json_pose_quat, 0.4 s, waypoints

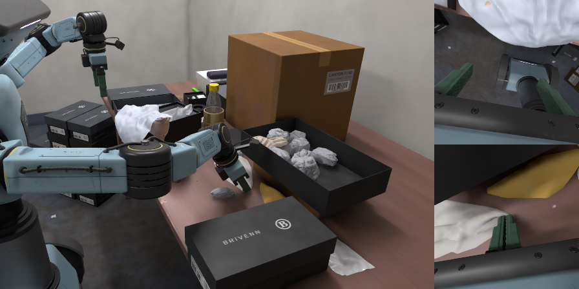R 648 -190 677, 50 -2 -87, -12 -99 -4, 2. L 329 259 884, 0 0 -100, 0 -100 0, 110. Camera 186 -937 1268, 39 80 -46, 90 -43 2
{"right": {"position": [0.648, -0.190, 0.677], "rotation": [0.003, -0.964, 0.061, -0.259], "gripper": 0.002}, "left": {"position": [0.329, 0.259, 0.884], "rotation": [0.000, 1.000, 0.000, 0.000], "gripper": 0.110}}

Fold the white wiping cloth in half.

{"right": {"position": [0.647, -0.170, 0.707], "rotation": [-0.006, -0.965, 0.042, -0.260], "gripper": 0.000}, "left": {"position": [0.330, 0.259, 0.883]}}
